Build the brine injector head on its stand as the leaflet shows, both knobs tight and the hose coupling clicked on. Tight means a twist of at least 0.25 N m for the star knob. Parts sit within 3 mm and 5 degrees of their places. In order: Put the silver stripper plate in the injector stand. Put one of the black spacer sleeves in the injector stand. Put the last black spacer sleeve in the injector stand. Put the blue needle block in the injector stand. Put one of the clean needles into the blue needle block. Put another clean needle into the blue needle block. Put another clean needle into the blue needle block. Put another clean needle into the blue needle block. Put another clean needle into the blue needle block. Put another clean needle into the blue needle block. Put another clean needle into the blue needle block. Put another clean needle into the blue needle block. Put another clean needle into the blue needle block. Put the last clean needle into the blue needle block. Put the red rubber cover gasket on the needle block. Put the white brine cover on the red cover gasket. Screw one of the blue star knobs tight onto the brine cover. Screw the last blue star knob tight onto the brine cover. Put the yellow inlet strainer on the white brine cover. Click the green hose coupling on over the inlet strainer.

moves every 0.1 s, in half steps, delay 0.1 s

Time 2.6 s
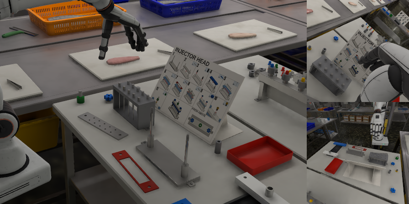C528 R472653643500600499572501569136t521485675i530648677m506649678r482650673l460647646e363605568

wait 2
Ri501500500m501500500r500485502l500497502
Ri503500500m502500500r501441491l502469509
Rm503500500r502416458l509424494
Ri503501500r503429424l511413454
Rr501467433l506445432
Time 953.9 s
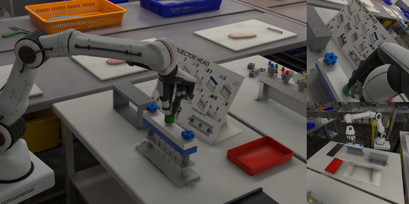C528 R521684588502600500546499589003t520549676i533571678m509575676r486558583l470558575e410629581

hold
Rr500502498l500501499
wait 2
R501542497
R501544497
R501546497
R499548498
R499550496
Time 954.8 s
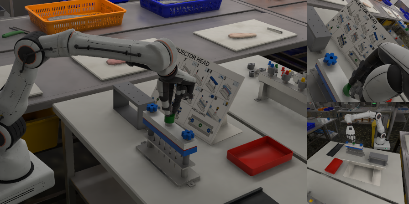C528 R521684588502600501546498589003t520548676i533571678m508575676r486560580l469560573e410630581

hold
R499552496
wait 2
R500548496
R500542496
R501534497
R501526497
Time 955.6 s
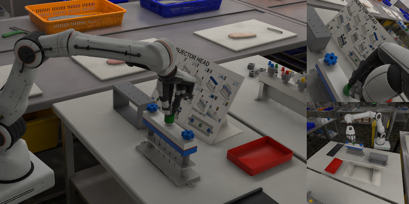C528 R520684588502600501545498589003t520549676i533571678m508575676r486560580l469560573e410630581

R502516499
R502510499
R502504499
R501500502
R501498502
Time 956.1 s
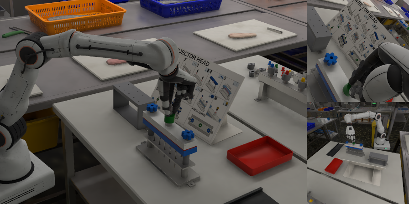C528 R521684588501600500545500589003t520549676i533571678m508575676r486560580l469560573e411630581

hold
R498496501
hold
R498496501
hold
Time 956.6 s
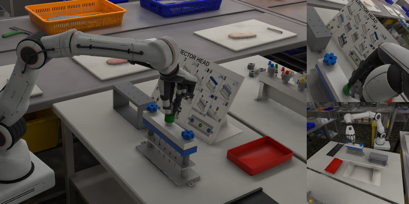C528 R521683588500600500545500589003t520549676i533571678m508576677r486560580l469560573e411630581

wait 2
R497498499
R497498497
R495494498t504528490m500488494r500501499
R496490500
R498486501
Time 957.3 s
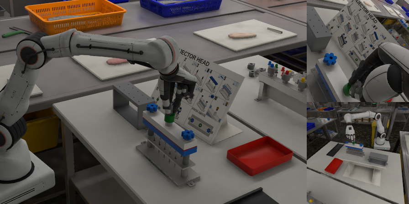C528 R521683587500600500545500589003t520549676i533571678m509576677r486560580l469560572e411630581

R498482501
R498476501
R498472501
R498470501
R498470501
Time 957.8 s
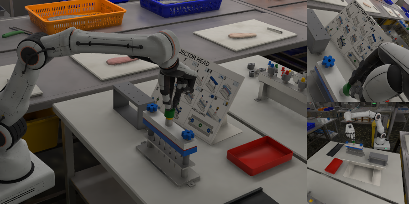C528 R521677587501600500545500589003t520549676i533571678m510576677r486561579l469560572e412630580

R496476501
R496482501
R496488501
R496492501
hold
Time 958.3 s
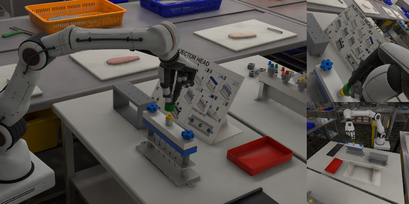C528 R520672587500600500545500589003t520549676i533571678m510576677r486561579l469560572e413631580

hold
R498498501
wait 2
R498500501t504528490i497487495m498487493
R497502499501500497500
R497508499
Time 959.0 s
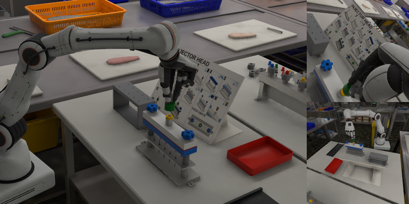C528 R521672588501600500545500589002t521550676i534571678m509576677r486561579l469560572e413631580

R497512499501500497500
R498514501503500497500
R498514501
R497512499501500497500
R497508499501500497500
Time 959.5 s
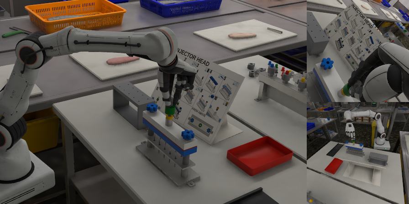C528 R521676587503600502545497589001t521550676i534569677m508576677r486561579l469560572e410630580

R497506499
R498504501502500499500
hold
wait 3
R496500500
Ri496490496m499486493
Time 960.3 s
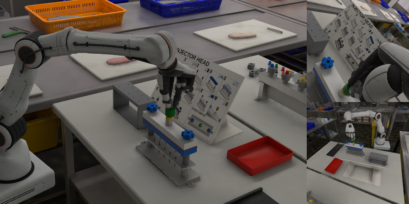C528 R521677587504600503545496589001t521550676i534569677m508576677r486561579l469560572e410629580

hold
R497500499
hold
R498500501
R498500501
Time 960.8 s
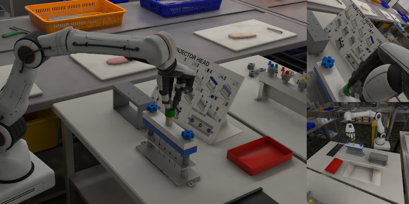C528 R520678587504600503545496589001t521551676i533570678m507576677r486561579l469560572e409629580

Rt502526491i497489495
R498500501
R498500501
R498502501
hold
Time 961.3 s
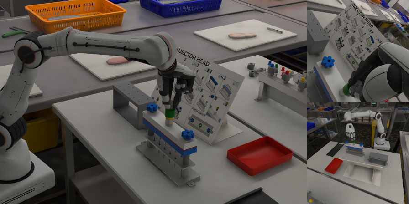C528 R521678587504600503545496589000t521551676i534569677m507576677r486561579l469560572e409629580

Rm500485492
R498500501
hold
R498502501
hold
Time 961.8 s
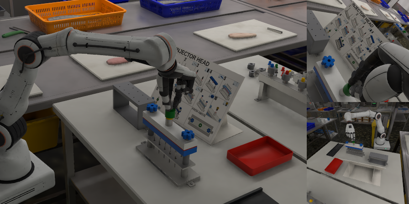C528 R521679587504600503545496589000t521551676i534569677m507576677r486561579l469560572e409629580

R497502499
Rt501525491
hold
hold
hold
R496498501
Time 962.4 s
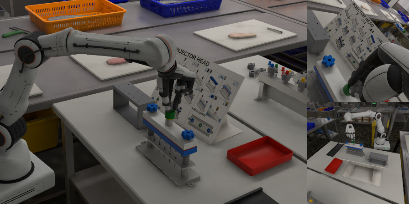C528 R521679587504600503545496589000t521551676i534569677m507576677r486561579l469560572e409629580

R496500501
R497500503
hold
hold
Rt500525491
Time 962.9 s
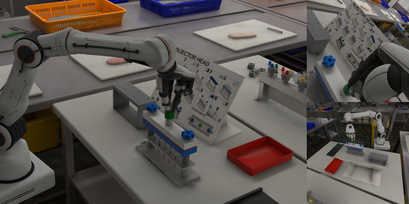C528 R520680587504600503545496589000t521551676i534569677m507576677r486561579l469560572e409629580

hold
hold
Rm501484491
R496500501
Rm500485492
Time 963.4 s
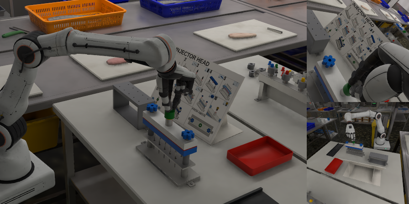C528 R520680587504600503545496589001t521551676i534569677m509577677r486561579l469560572e409629580

R498500501
R498500501
hold
R498500501
hold
R498502501
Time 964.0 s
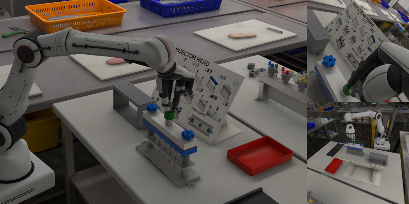C528 R520680587504600503545496589001t520551676i534569677m509577677r486561579l469560572e409629580

R498502501i497492496
hold
R498500501
hold
R498500501
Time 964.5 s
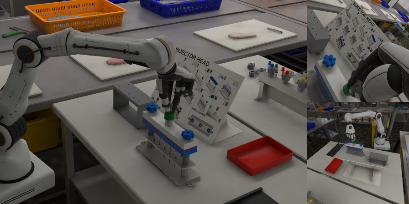C528 R520681587504600503545496589001t520551676i534569677m510577677r486561579l469560572e409629580

R498500501
hold
hold
Ri497492497m498483491
hold
hold
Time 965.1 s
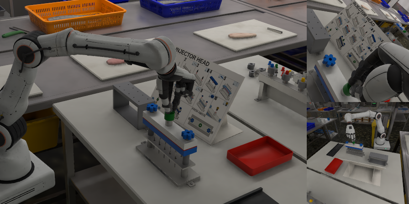C528 R520681587504600503545496589001t521551676i534569677m509577677r486561579l469560572e409629580

R497500499
R497502499
hold
R496500501
R496500501t501524491m499482490
